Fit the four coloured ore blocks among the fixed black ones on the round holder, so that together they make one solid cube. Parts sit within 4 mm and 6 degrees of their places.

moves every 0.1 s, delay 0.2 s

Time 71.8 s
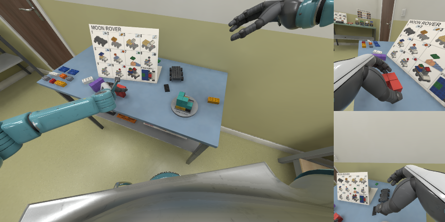C557 R554533346423560520525499597068t515505625i521588626m504588626e632536265 L436607359532564570591500459062t515492624i521415625m504413626e392563267

L501502502t500496500i500505500m500505500
Lt500496500i500505500m500505500
Lt500501500i500499500m500506500
Lt500495500i500503500m500502500
Lt501487499i499507499m500503499
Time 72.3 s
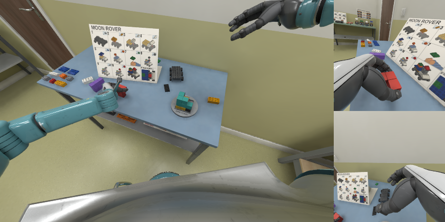C557 R554533346423560520525499597068t515505625i521588626m504588626e632536265 L437609361532564570591500459053t515488624i521420626m504420626e394565268

Lt501480497i499511498m500504498
Lt501482497
Lt501482497i500512498m500507498
hold
Lt500483498m500507499
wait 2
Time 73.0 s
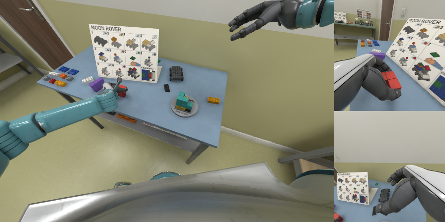C557 R554533346423560520525499597068t515505625i521588626m504588626e632536265 L437609361532564570591500459050t516486624i521421625m504420625e394565268

L500495501
L502488503
L507479511500501500500
L514473516500503500500
R500500500 L525470511500509500500e504485512
L535472501500515500500e501484509
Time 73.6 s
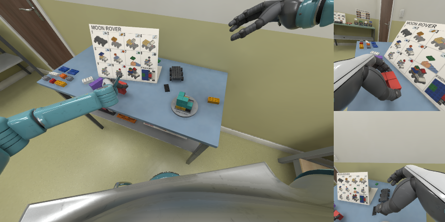C557 R554533346423560520525499597068t515505625i521588626m504588626e632536265 L439603364533564569591500458050t515486624i521421625m504421625e395564269

L539474494500518501500
L539477491500519500500
L538480490500519500500
L538481489500519500500e499488505
L538482488500519500500e501487506
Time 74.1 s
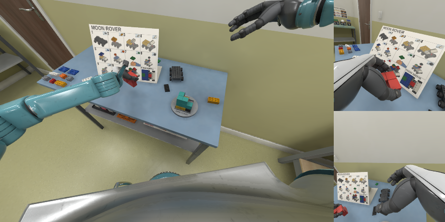C557 R554533346423560520525499597068t515505625i521588626m504588626e632537265 L457590363549565559577500436050t515486624i521421625m504421625e396557274

L537484489500519500500e503489506
L538486489500519499500e505490507
L538488488500519499500e506490508
L537489488500519500500e507489509
L537490489500519500500e510489510
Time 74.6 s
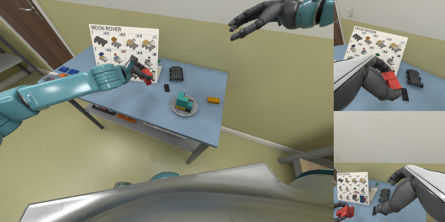C557 R554533346423560520525499597068t515505625i521588626m504588626e632536265 L480580355568564536547500412050t515486624i521421625m504421625e397551277

L538490489500519500500e511489510
L538491488500519500500e514488511
L538492488500518500500e516487512
L538493488500519500500e518485513
L539494488500519500500e520482513
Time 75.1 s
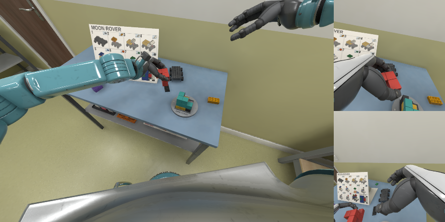C557 R554533346423560520525499597068t515505625i521588626m504588626e632537265 L499576349575565513517500401050t515486624i521421625m504421625e403545283

L539495488500519500500
L540498488500519500500
L539503489500518500500
L533512490500515499500
L525521492500511499500
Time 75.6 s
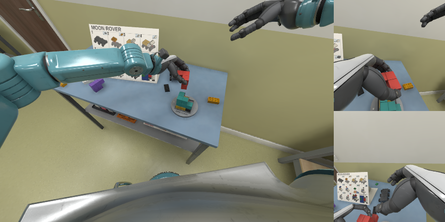C557 R554533346423560520525499597068t515505625i521588626m504588626e632537265 L523573340574565483478500403050t515486624i521421625m504421625e416536290

L514521495500506500500
L505515498e507508501
L500508500500501500500e502502500
Le501500500
hold
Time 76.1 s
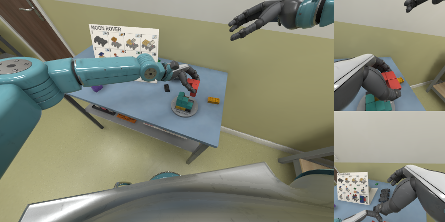C557 R554533346423560520525499597068t515505625i521588626m504588626e632536265 L532582337572564473464500407050t515486624i521421625m504421625e426540293

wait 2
L501502501500500501500
L502503502499500501500
L502504502498500501500
L501504501498500501500
L501507500
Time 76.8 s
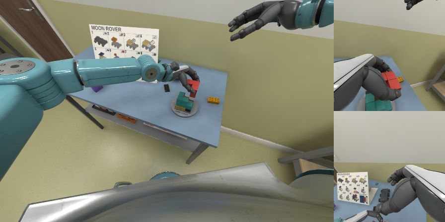C557 R554534346423560520525499597068t515505625i521588626m504588626e632537265 L532583338571565472463499407050t515486624i521421625m504421625e427541293

L501511501500500501500
L501516501
L501519500
L501520500
L500521501
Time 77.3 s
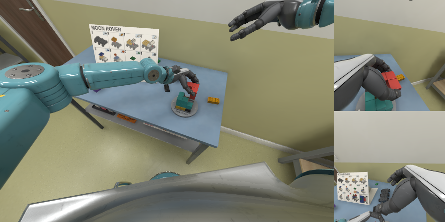C557 R554534346423560520525499597068t515505625i521588626m504588626e632537265 L533588338570565470463497407050t515486624i521421625m504421625e429544293

L500521501
L499520500
L498516499
L497513499
L498511499
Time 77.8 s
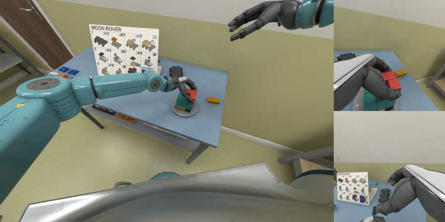C557 R554534346423560520525499597068t515505625i521588626m504588626e632537265 L533600338570565470463497407050t515486624i521421625m504421625e431552292

L499508500
L500506500e501502500
L500505500e501501501
L499504500e500501500
L500504500e501502499
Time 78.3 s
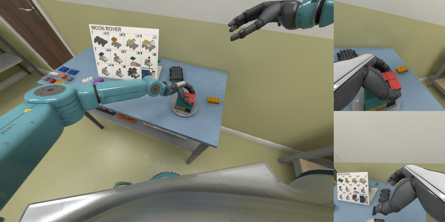C557 R554534346423560520525499597068t515505625i521588626m504588626e632537265 L532605338570565470463497407050t515486624i521422625m504421625e431556291

L500504500e501502499
Le501502500
hold
hold
L500496501t501481497i499509499m500505499
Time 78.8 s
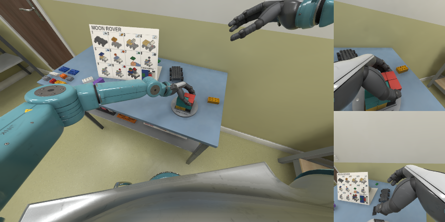C557 R554533346423560520525499597068t515505625i521588626m504588626e632537265 L532605338570565471463497407050t515487625i522422625m504421625e431556291

L500488501
L501482501
L500481499
L500482500e497485503
L500482500e497485503
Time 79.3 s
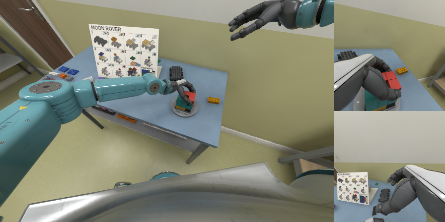C557 R554533346423560520525499597068t515505625i521588626m504588626e632536265 L532601338570565470463497407050t515486624i521422625m504421625e430553291

L500482500e497487502
L500482500e497489501
L500482500e497489501
L500482500e497489501
L500482500e497489501
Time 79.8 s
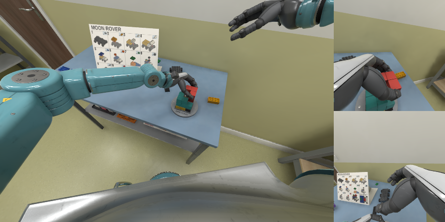C557 R554533346423560520525499597068t515505625i521588626m504588626e632536265 L532591338570565470463497407050t515486624i521422625m504421625e428546293

L500483500e498490501
L500490500
hold
hold
L500500500
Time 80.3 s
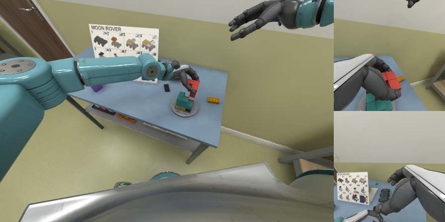C557 R554533346423560520525499597068t515505625i521588626m504588626e632536265 L532583338570565471463497407050t515486624i521422625m504421625e427540293

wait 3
L500502500500500499500
L501503500499500499500
L501503500499500499500
L501503500
L500504500
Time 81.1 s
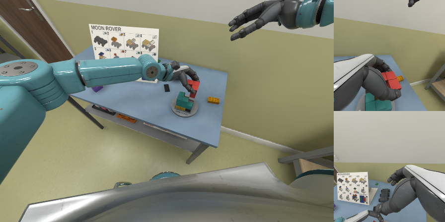C557 R554533346423560520525499597068t515505625i521588626m504588626e632536265 L533584338570564470463496407050t515486624i521422625m504421625e428541293

L500505500
L500506500
L500506500
L500505500
L500505500
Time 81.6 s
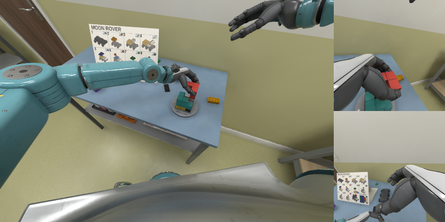C557 R554533346423560520525499597068t515505625i521588626m504588626e632536265 L533587338571564470463497407050t515486624i521422625m504421625e428543293

L500505500
L500505500
L500506500
L500506500
L501505500
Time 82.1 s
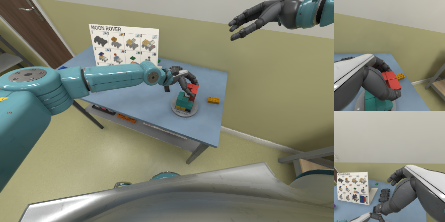C557 R554533346423560520525499597068t515505625i521588626m504588626e632536265 L533589338571564470463497407050t515486624i521422625m504421625e428545293

L501505501
L501505501
L500505500
L500505500
L500506500
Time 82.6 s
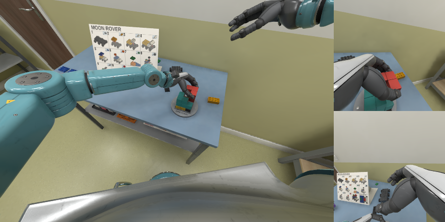C557 R554533346423560520525499597068t515505625i521588626m504588626e632536265 L533592338571564470463497407050t515486624i521422625m504421625e429548292

L500505500
L500505500
L500505500
L500506500
L500506500
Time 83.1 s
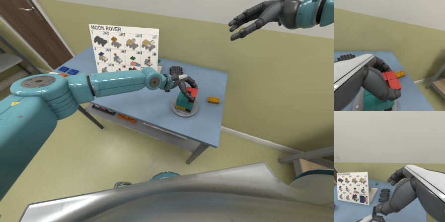C557 R554533346423560520525499597068t515505625i521588626m504588626e632536265 L533595338571564470463497407050t515486624i521422625m504421625e430550292

L500505500
L500505500
L500505500
L500505500
L500505500
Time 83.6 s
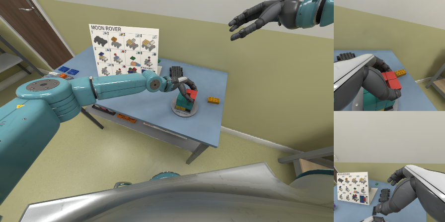C557 R554533346423560520525499597068t515505625i521588626m504588626e632536265 L533599338571564470463497407050t515486624i521422625m504421625e430552292

L500506500
L500505500
L500505500
L499505500e501501500
L498505499e499500500
